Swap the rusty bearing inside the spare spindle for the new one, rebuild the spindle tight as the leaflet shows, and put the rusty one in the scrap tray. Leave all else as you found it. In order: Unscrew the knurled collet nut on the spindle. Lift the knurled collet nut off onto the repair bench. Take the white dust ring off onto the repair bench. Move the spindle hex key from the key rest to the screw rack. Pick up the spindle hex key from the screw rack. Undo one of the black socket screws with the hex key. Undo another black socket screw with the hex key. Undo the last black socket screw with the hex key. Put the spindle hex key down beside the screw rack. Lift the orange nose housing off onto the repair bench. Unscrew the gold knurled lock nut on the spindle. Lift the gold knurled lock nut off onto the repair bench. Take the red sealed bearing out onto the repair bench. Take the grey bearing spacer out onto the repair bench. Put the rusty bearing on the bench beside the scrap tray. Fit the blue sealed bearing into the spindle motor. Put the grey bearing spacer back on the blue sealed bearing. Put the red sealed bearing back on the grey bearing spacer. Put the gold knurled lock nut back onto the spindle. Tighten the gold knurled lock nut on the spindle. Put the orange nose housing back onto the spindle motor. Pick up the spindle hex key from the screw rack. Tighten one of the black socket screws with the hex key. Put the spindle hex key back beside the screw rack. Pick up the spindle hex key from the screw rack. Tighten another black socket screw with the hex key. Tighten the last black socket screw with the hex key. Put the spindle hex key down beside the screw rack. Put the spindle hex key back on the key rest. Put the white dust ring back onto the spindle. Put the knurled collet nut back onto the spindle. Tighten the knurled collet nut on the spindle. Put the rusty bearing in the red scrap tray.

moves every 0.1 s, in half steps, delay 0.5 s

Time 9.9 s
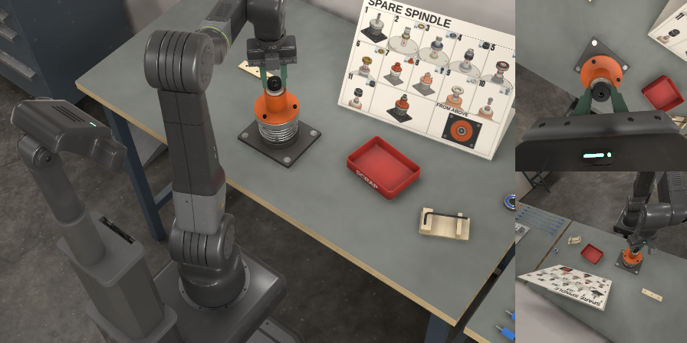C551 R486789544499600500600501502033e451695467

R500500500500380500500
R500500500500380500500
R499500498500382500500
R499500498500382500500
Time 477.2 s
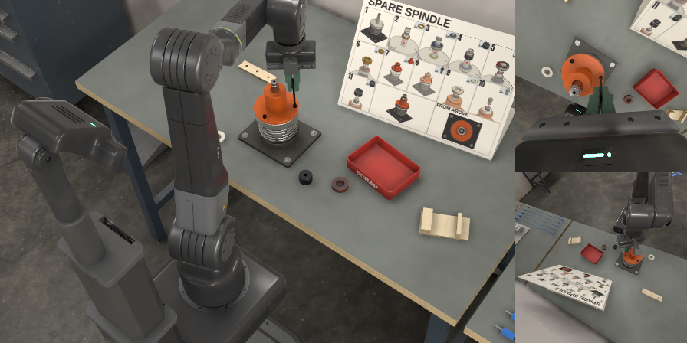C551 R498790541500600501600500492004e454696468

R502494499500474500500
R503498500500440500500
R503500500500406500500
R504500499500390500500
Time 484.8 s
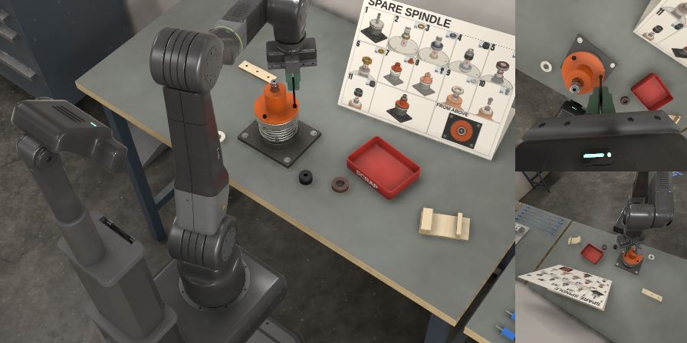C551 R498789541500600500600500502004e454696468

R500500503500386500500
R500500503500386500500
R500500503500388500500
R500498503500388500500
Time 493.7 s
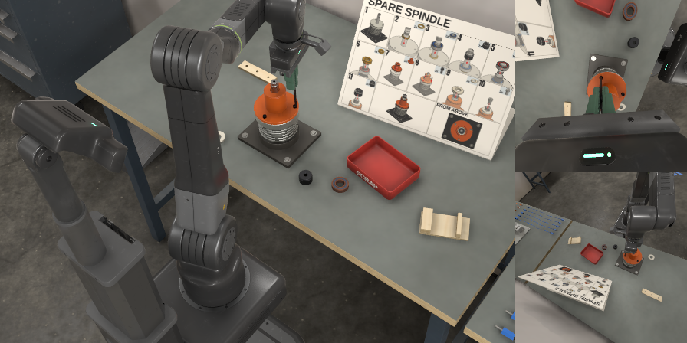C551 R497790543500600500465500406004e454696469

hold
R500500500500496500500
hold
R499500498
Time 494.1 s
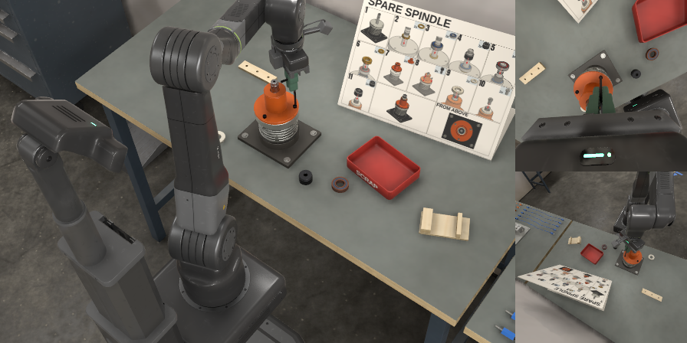C551 R497790542500600500547500412004e453696468

R499506498
R499512498
R499508498500508500500
R499506498500524500500
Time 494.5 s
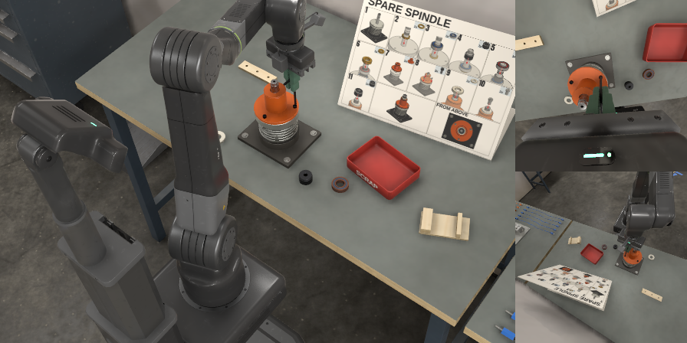C551 R497790542500600500570500429004e454696468

R498506501498558501500
R498506501498592501500
R498508501500610500500
R500508503500614500500
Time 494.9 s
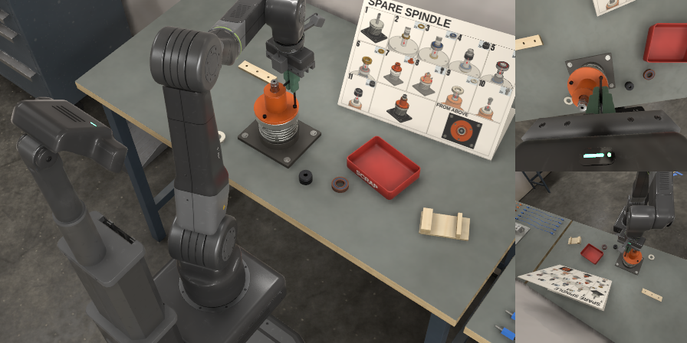C551 R497790542500600500570500429004e454696468

R500508503500614500500
R501508504500614500500
R503508503501614502500
R503508503501614502500
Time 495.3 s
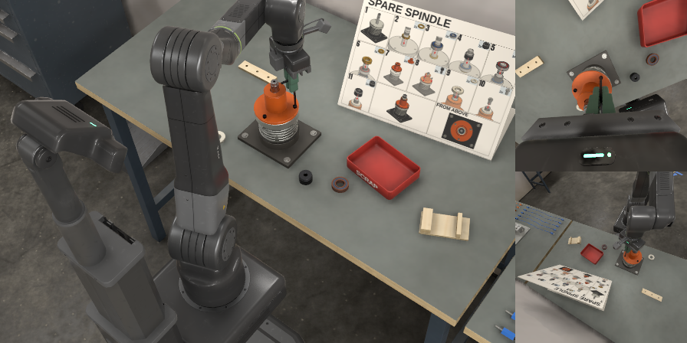C551 R497791542500600500537500407004e454696469

R504508502500616500500
R504508502500616500500
R504508499501614502500
R504508499501614502500
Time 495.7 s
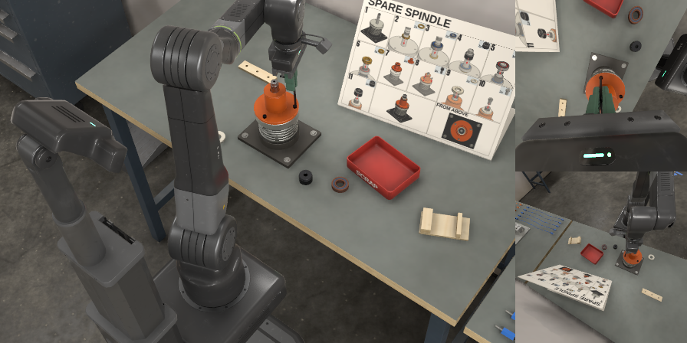C551 R497791543501600500456500410004e454696469

R503508497500614500500
R503508497500614500500
R505508496500614500500
R503508495500614500500
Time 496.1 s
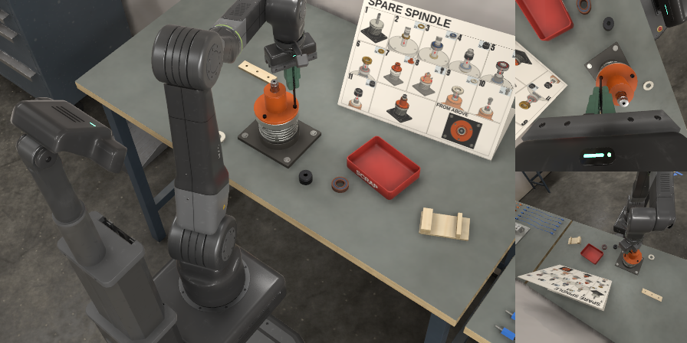C551 R497791544500600500403500474004e454696470

R502508496500614500500
R500508494500614500500
R500508494500614500500
R499508493500614500500
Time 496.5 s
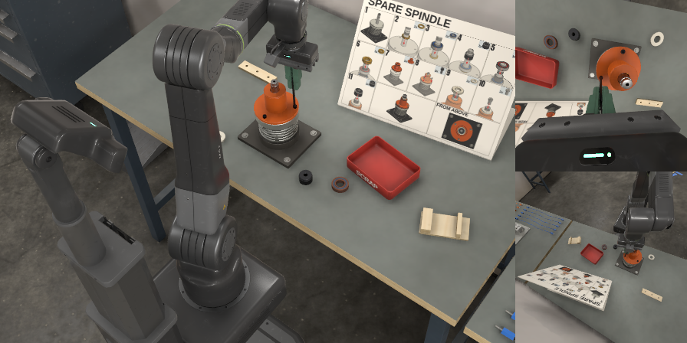C551 R498791543500600500416500554004e455696470

R498508494499614498500
R496508495499616498500
R497508497500616500500
R497508497500614500500
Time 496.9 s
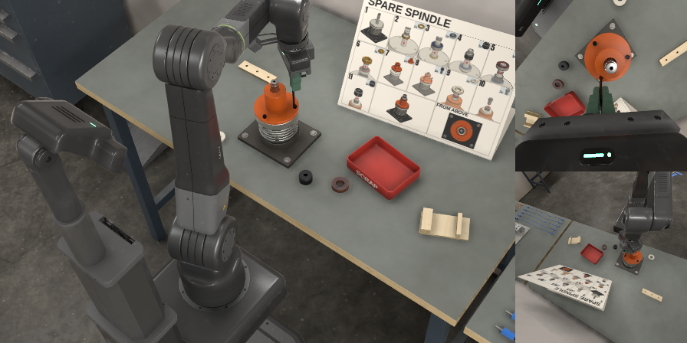C551 R499791543500600500484500599004e455696470

R496508498500614500500
R494508500500606500500
R494506500500568500500
R497506500500526500500
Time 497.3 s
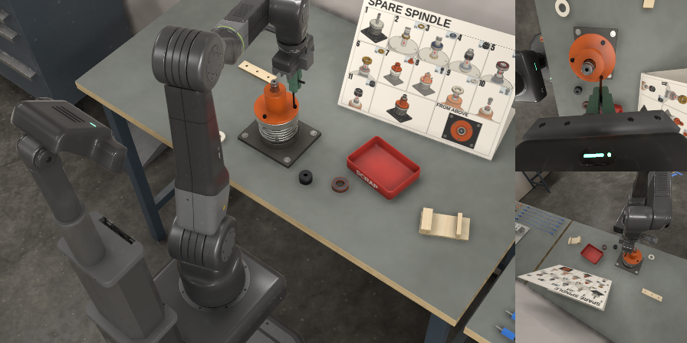C551 R499791542500600500563500578004e454696469

hold
hold
hold
hold
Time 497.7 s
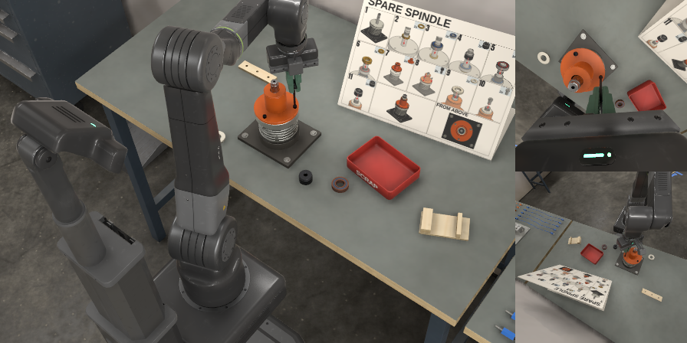C551 R498791541500600500600500507004e454696469

R500492500
R499482498
R499464498503490500500
R502454499503472500500
R504468499500436500500
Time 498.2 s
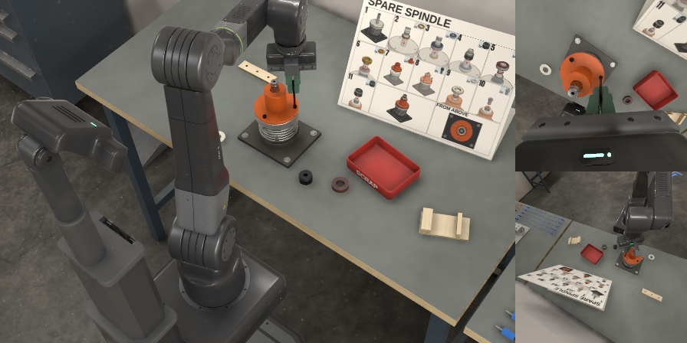C551 R498792541500600499600500496004e454696469

R504488499500402500500
R504498502500384500500
R504500502500380500500
R503500503500382500500
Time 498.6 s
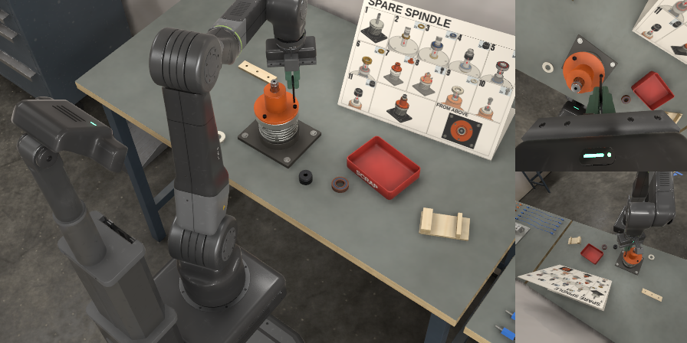C551 R498786541500600500600500502004e453696467

R501500502500382500500
R500500503500382500500
R500500503500382500500
R498498504500380500500
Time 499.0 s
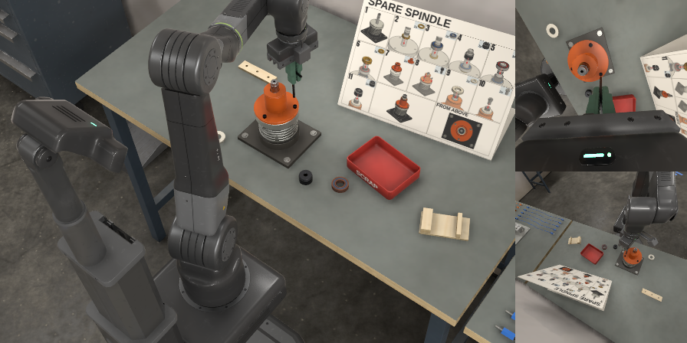C551 R499784542500600500573500568004e453695466

R498498504500380500500
R497500503500382500500
R496500501500382500500
R496500501500380500500
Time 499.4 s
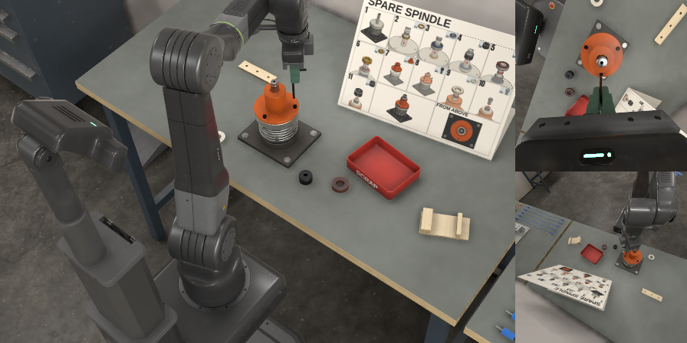C551 R499784543500600500495500600004e454696467

R494498500500388500500
R497498500500430500500
hold
R500500497500496500500
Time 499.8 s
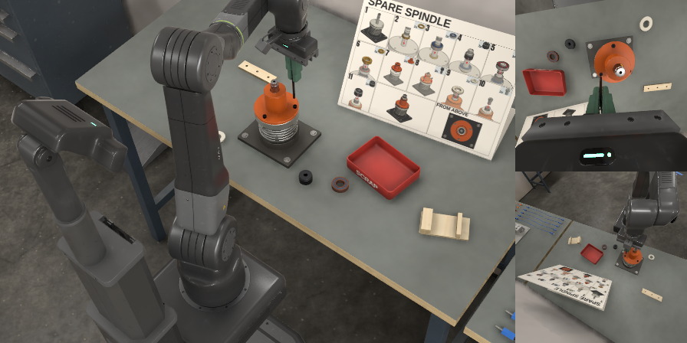C551 R499784543500600500426500568004e454696468

hold
hold
hold
hold
